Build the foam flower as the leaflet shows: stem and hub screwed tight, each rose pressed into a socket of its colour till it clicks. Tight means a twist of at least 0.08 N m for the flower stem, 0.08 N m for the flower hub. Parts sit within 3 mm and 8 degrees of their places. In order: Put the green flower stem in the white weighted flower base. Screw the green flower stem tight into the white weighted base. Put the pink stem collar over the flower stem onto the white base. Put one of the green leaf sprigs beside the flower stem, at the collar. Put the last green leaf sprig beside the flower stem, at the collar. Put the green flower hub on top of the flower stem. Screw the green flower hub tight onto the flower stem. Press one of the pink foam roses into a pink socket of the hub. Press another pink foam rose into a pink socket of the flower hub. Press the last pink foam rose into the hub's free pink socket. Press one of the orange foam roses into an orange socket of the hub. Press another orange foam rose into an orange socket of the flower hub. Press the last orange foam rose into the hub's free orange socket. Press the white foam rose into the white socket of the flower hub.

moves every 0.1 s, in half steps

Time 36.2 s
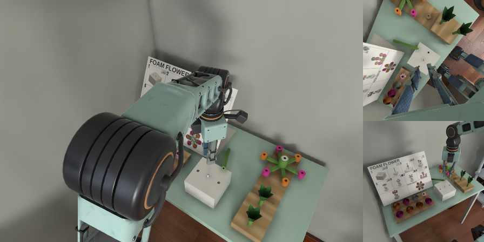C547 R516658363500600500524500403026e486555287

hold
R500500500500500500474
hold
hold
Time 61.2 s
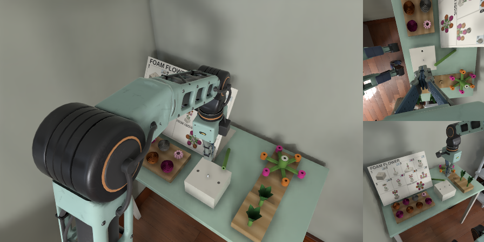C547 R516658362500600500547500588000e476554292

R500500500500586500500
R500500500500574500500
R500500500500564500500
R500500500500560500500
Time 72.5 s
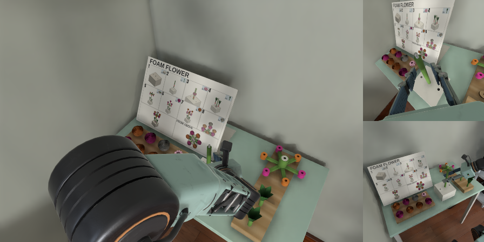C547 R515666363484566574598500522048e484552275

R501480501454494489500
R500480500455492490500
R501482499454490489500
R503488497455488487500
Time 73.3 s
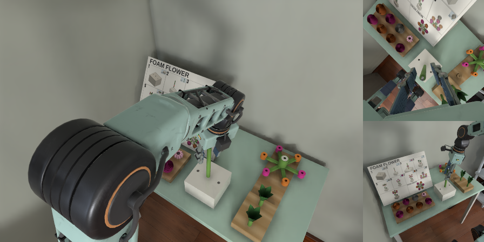C547 R516659363492598516590500544048e481553284

R500500497474476485500
R501498499482482490500
R501498499490474494500
R501500499496450496500
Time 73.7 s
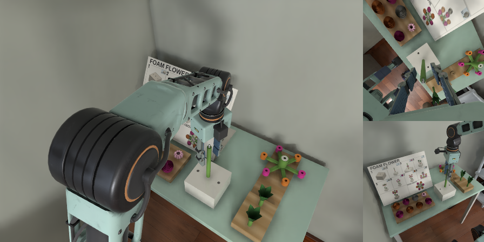C547 R516659362500600501580500560048e482554289

R499502499499426499500
R500502500500410500500
R500500500500400500500
R500500500500396500500
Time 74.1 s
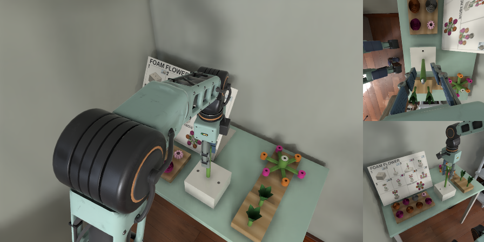C547 R516659362500600500528500596048e483554289

R500500500499396501500
R500500500499396501500
R500500500500394500500
R500500500500396500500
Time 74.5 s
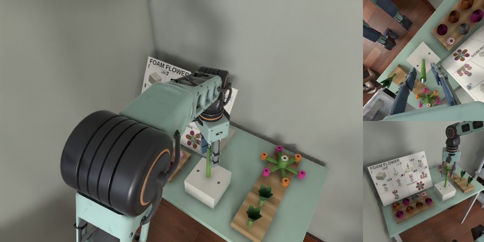C547 R517659362500600500452500588048e485555288

R500500500500396500500
R500500500500396500500e518502492
R500500500500396500500
R500500500500398500500
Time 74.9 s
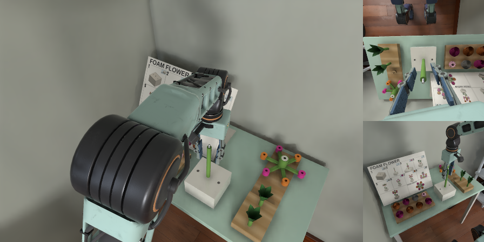C547 R517659362500600500404500528048e488555286

R499500501500398500500
R500500500500396500500
R501500499499394501500
R500500500500396500500
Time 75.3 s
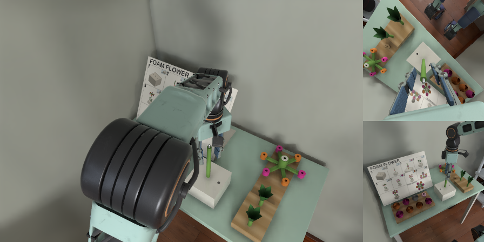C547 R517659363500600500412500452048e491556285

R500500500500396500500
R500500500500398500500
R501500501500398500500
R500500500500396500500
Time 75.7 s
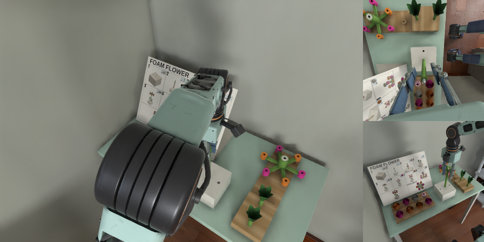C547 R517659363500600500462500407048e494556284

R500500500500398500500e525508490
R500500500500396500500
R501500499500402500500
R499500499500416500500
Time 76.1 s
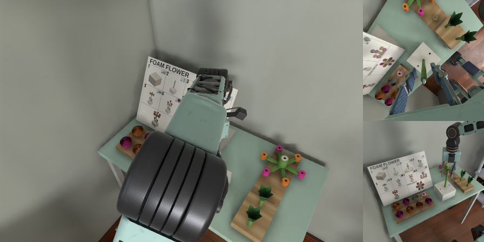C547 R516659363500600500538500408048e499558282

R499502499500442500500
R500500500500472500500
hold
hold
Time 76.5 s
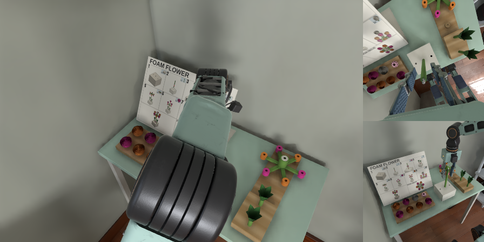C547 R516659363500600500568500427048e501559281

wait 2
R500500500500500500460
R500500500500500500460
R500500500500500500460
R500500500500500500460
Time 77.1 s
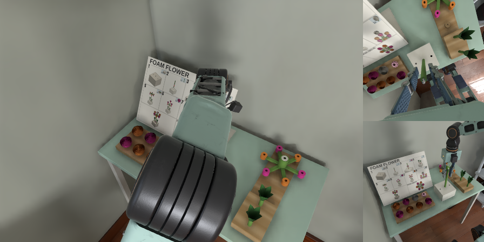C547 R516659363500600500568500427028e501558281

hold
hold
hold
hold
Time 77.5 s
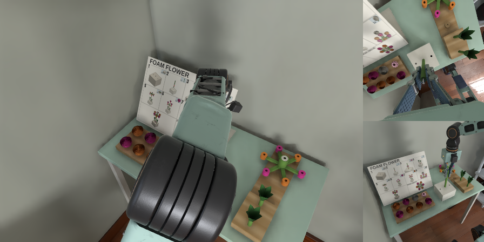C547 R516659363500600500568500427012e501559281

R500500500500516500500
R500500500500546500500
R500500500500574500500
R500500500500594500500
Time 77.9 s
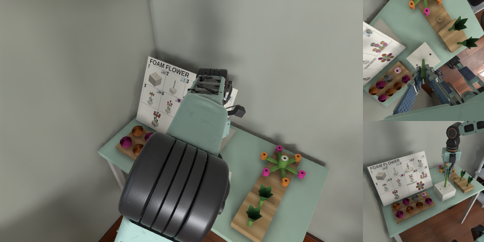C547 R516659363500600500542500409012e498558282

R500500500500604500500
R500500500500604500500
R499500501500604500500
R499500501500606500500
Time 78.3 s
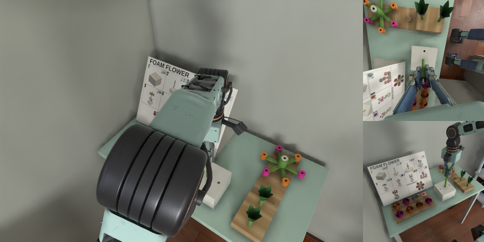C547 R517659363500600500475500403012e493556284

R500500500500606500500
R500500500500604500500
R500500500500604500500
R499500501500606500500
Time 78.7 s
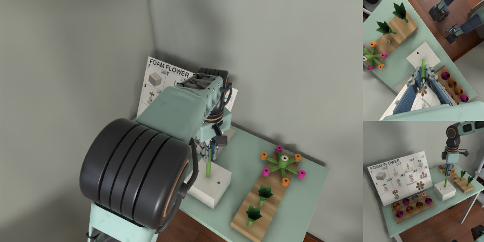C547 R517659362500600500409500459012e489555285

R499500501500604500500
R501500501500606500500
R501500501500608500500
R501500501500606500500
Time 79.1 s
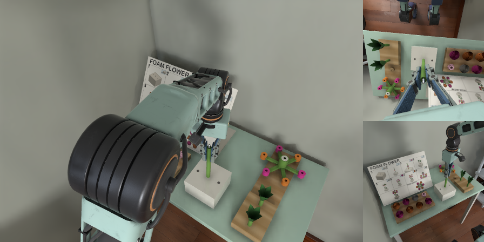C547 R517659362500600500407500536012e487555287

R500500500500606500500
R500500500500606500500e497500503
R500500500500604500500
R501500501500604500500
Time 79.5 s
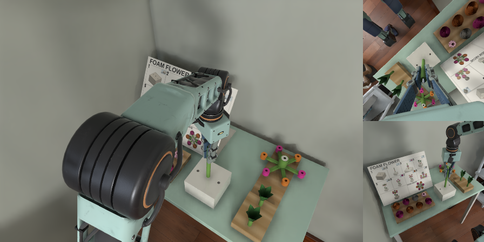C547 R517659362500600500460500592012e485555287

R501500501500606500500
R500500500500606500500
R500500500500606500500
R500500500500606500500
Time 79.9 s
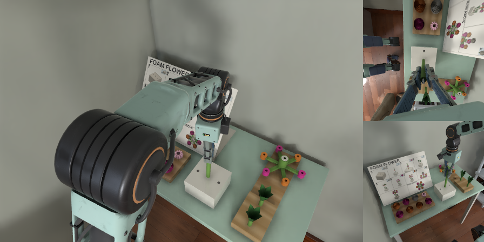C547 R516659362500600500538500592012e483555289

R500500500500606500500
R500500500500606500500
R500500500500606500500
R500498500500604500500
